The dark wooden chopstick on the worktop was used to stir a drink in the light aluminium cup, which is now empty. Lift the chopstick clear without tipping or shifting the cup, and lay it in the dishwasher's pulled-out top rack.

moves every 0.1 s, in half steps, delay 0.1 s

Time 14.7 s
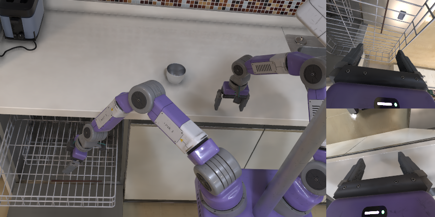C549 R600782502500600500400500495094e641681455 L440835459450587497506500400094e513724455

hold
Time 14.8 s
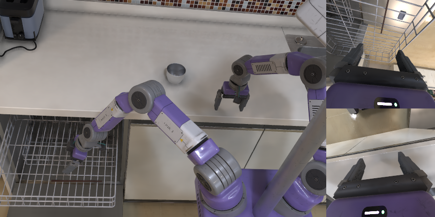C549 R600782502500600500400500495094e641681455 L440835459450587497506500400094e513724455

done
